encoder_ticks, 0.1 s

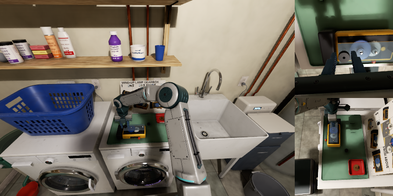R joints 2 47 45 91 -37 59 -126, 561 254 96, 0 0 -100, 0 -100 0, 33. Torso joints 536. Base. Camera 12 142 715, 82 -7 -57, -9 -100 0
2075,2581,2560,3079,1625,2714,613,33,536,0,0,2048

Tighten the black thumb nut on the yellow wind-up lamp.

2078,2583,2565,3079,1620,2714,588,33,536,0,0,2048
